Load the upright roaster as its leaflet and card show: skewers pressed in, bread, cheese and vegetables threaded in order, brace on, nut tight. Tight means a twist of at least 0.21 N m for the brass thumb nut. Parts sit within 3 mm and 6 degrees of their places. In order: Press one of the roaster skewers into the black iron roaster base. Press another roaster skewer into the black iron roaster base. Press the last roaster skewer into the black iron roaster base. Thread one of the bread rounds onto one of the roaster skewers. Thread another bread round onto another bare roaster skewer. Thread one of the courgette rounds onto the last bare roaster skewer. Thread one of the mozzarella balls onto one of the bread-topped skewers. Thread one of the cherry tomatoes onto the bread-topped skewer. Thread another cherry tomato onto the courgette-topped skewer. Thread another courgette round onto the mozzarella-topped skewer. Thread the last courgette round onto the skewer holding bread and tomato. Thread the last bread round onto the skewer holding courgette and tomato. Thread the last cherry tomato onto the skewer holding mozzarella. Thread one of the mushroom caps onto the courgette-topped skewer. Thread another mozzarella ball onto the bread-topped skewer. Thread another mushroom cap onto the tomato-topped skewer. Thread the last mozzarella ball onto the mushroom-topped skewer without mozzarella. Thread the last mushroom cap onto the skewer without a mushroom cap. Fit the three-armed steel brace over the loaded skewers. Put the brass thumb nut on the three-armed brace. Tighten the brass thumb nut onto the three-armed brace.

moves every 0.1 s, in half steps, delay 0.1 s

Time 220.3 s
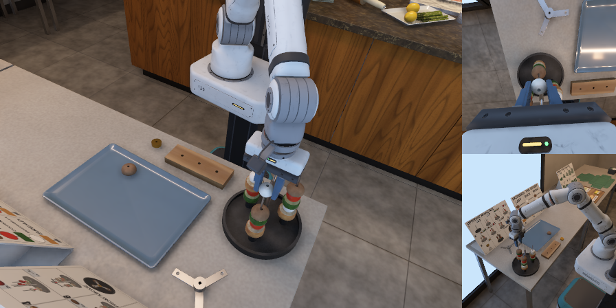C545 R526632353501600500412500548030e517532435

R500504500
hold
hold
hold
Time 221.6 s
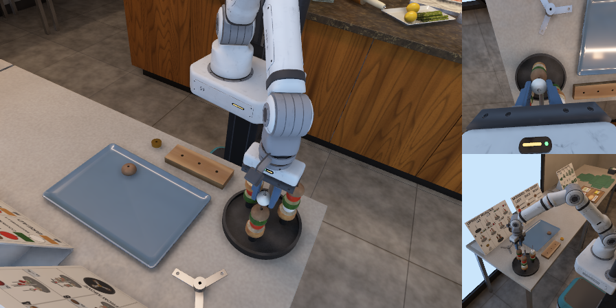C545 R526641353500600500412500548030e518535432

R504524502
R504518502
R504512502
R504508502
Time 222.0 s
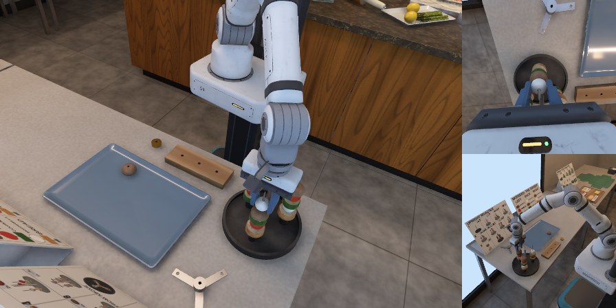C545 R526645353500600500412500548030e518536431

hold
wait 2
R504502502500500500515
R504502502500500500512
hold
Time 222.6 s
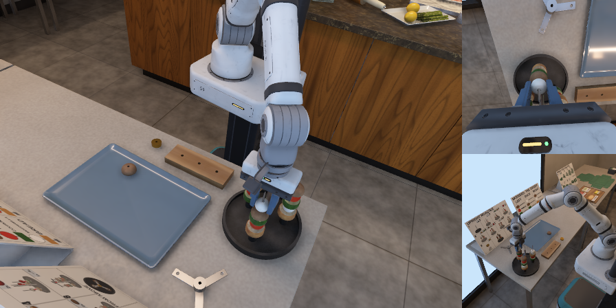C545 R526645353500600500412500548031e518537431

hold
R498498500
hold
hold
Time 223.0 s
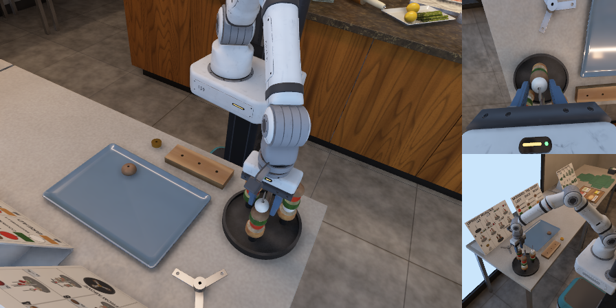C545 R527645353500600500412500548042e518537431

hold
R500492500
R500482500
R500468500
R500456502
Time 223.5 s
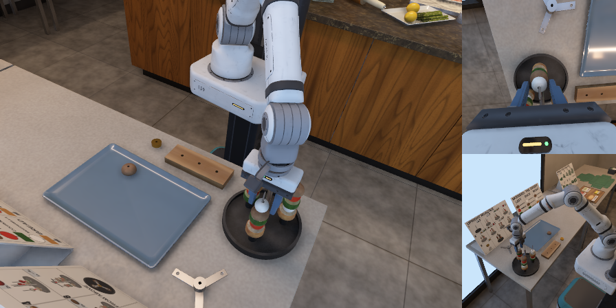C545 R526643353500600500412500548042e518535432

R500440502
R497430506
R483426510
R465436520500500500512
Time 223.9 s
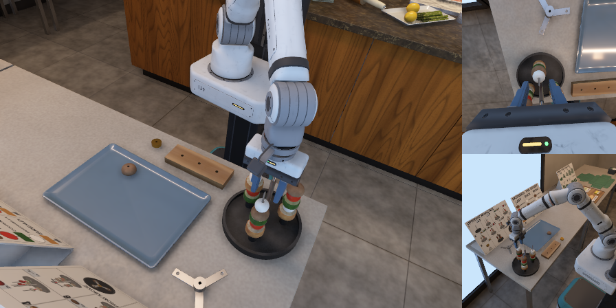C545 R526632353500600500412500548042e517532436

R441462535
R423486547
R413502551
R409506551
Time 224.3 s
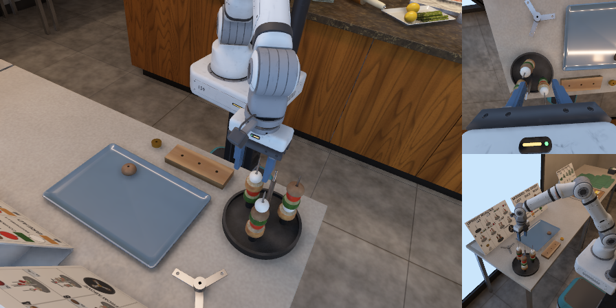C545 R513624361501600500412501548054e510524445

R411510549
R417516548
R422530546
R423544547
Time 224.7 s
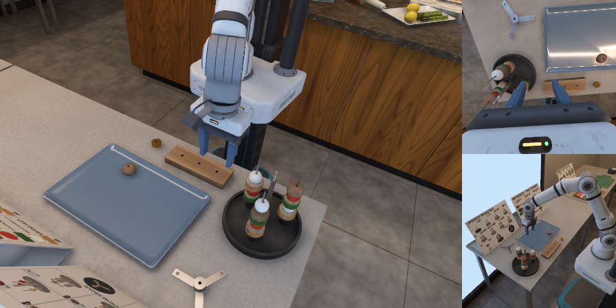C545 R495626371501600500412501548054e503521451

R423550547
R426552545
R424552543
R422552543
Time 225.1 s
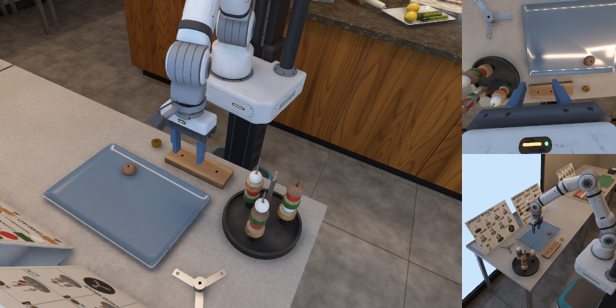C545 R479637380501600500412501548054e496521451

R424548543
R426544543
R428546543
R430550544
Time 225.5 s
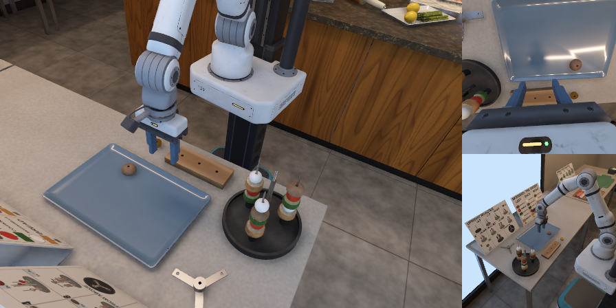C545 R464647388501600500412501548054e487524450

R428550545
R425548547
R426550545
R430554540
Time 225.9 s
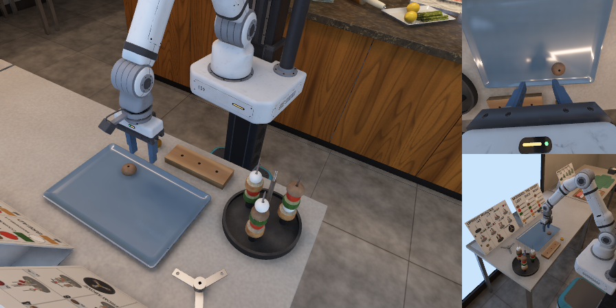C545 R448657398501600500412501548054e477528449

R448560528
R465564518
R485560506
R496550499
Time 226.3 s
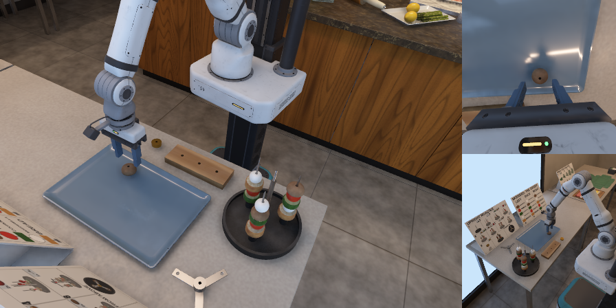C545 R439668403501600500412501548054e470534446

R502534496
R502522498
hold
R500502500
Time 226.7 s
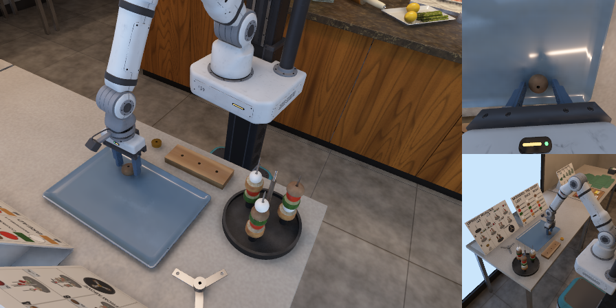C545 R439676402501600500412500548054e467539442

hold
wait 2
R502500498500500500496
hold
hold
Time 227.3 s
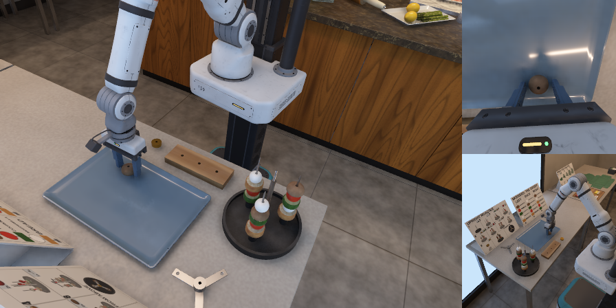C545 R439677402500600500412500548050e467539441

R500500500500500500496
hold
R500500500500500500496
hold
